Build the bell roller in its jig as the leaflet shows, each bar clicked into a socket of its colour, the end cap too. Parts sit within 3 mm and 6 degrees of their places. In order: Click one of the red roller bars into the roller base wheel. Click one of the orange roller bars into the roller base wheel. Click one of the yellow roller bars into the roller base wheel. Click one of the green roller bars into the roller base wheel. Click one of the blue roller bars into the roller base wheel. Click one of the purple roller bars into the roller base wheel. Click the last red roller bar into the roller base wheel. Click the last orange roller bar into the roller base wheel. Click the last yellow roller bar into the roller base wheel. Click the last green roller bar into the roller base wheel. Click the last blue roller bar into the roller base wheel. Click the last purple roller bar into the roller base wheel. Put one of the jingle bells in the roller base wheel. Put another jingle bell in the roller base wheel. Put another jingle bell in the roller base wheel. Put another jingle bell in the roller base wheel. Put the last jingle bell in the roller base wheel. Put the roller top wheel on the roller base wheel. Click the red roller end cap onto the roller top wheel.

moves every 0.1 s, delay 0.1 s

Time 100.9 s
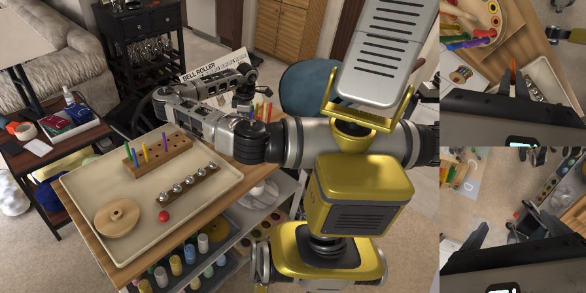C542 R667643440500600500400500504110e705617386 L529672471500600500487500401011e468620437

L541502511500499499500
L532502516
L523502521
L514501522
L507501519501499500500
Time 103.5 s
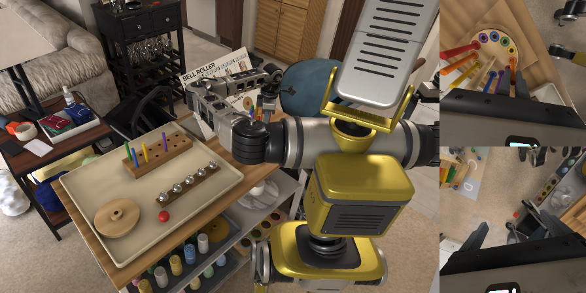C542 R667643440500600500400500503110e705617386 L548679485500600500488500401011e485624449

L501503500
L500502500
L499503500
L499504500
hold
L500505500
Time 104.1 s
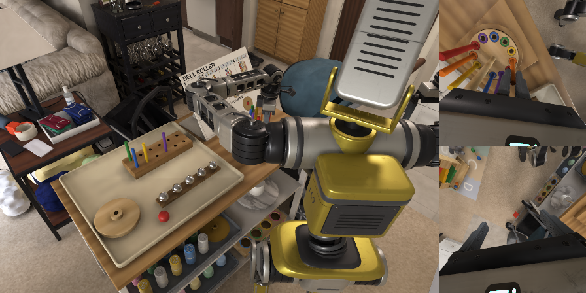C542 R667643440500600500400500503110e705617386 L548680485500600500488500401011e485625449

L500506500
L500507500
L500500500
hold
hold
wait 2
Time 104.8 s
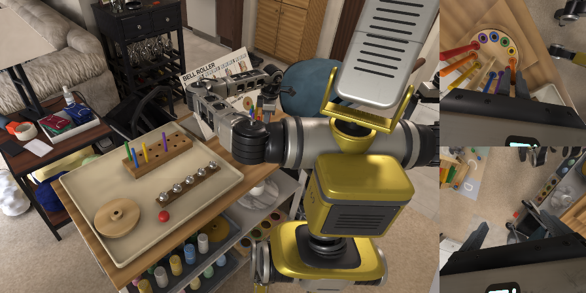C542 R667643440500600500400500503110e705617386 L548680485500600500488500401011e485625449

hold
hold
hold
hold
L500499500
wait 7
L500500500500500500514
hold
hold
hold
hold
hold
L499497499
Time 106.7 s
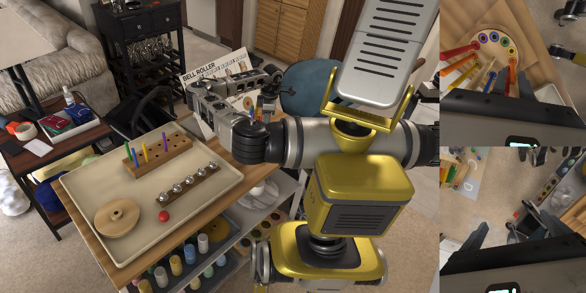C542 R667643440500600500400500503110e705617386 L548680485500600500488500401025e485625449

L499491499
L500483500
L500478500
L495476499
L488478497500499500500
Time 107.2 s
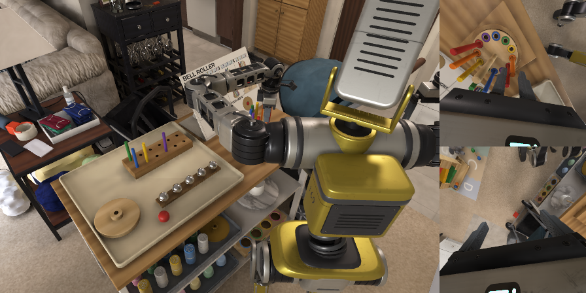C542 R667643440500600500400500504110e705617386 L547671484500600500488500401025e484621449

L477485494500498500500
L468491492500497500500
L460496490500497500500
L455500488500496500500
L452502487499496500500
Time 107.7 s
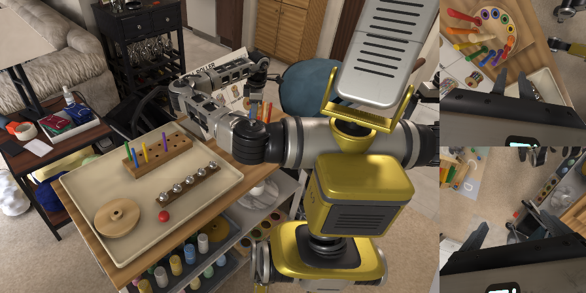C542 R667643440500600500400500503110e705617386 L529666480500600501494501400025e470619438

L451502488499496500500
L451501488500496501500
L450502487500496501500
L451502487500496500500
L451502488499496500500
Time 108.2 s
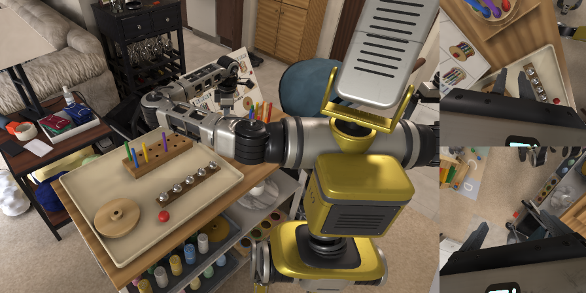C542 R667643440500600500400500503110e705617386 L502667473500600500501500400025e454618419

L452502488499496500500
L452502487500496500500
L451502487500496501500
L451501488500496501500
L452501489500496500500
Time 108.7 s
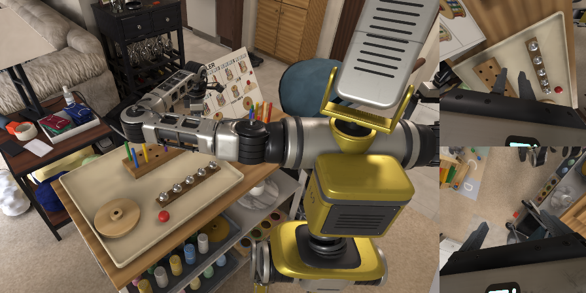C542 R667643440500600500400500504110e705617386 L476668466500600500509500400025e447616400

L452501488500496500500
L451501487500496500500
L451501487500496501500
L452501488500496501500
L453502489500496500500
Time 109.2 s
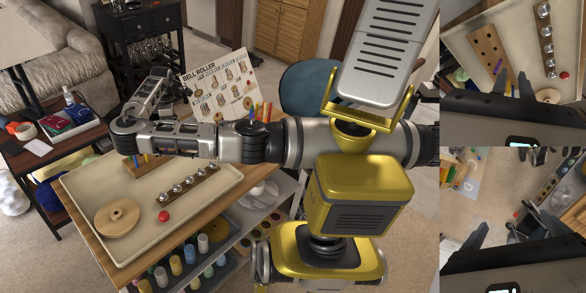C542 R667643440500600500400500503110e705617386 L449669459500600500516500401025e445614387

L457505489500497500500
L462509490500497501500
L471514493
L479518495500498500500
L488523497
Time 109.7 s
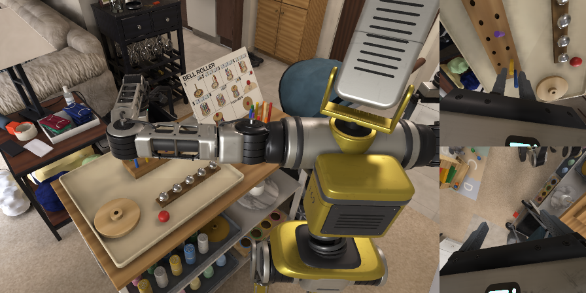C542 R667643440500600500400500503110e705617386 L431675455500600500521500402025e445613384

L496526499
L499524500
L500520500
L500514500
L500508500
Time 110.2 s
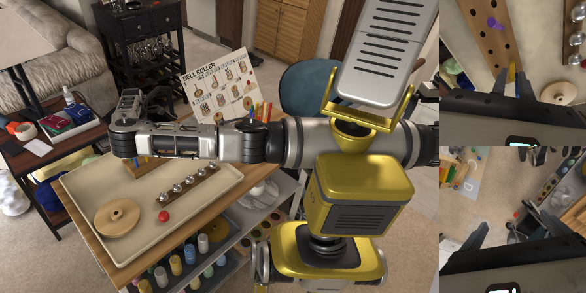C542 R667643440500600500400500503110e705617386 L430686455500600500522500402025e445614386

L500503500
hold
hold
L500500500500500500475
hold
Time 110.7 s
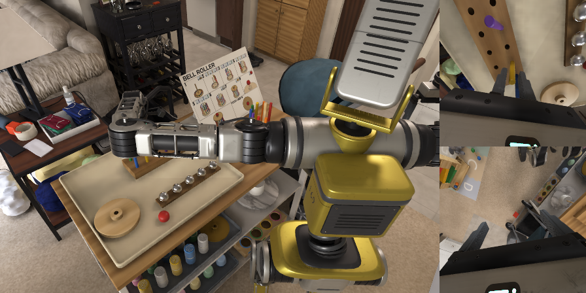C542 R667643440500600500400500503110e705617386 L430687455500600500521500402012e445614386

hold
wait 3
L501496500
L501490500
L500481500
L500474500
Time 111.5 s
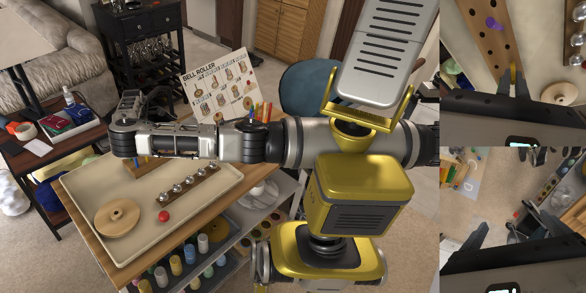C542 R667643440500600500400500503110e705617386 L430684455500600500521500402011e445614385

L503472500
L507474501
L516481503
L525489504500499500500
L535496506500498500500
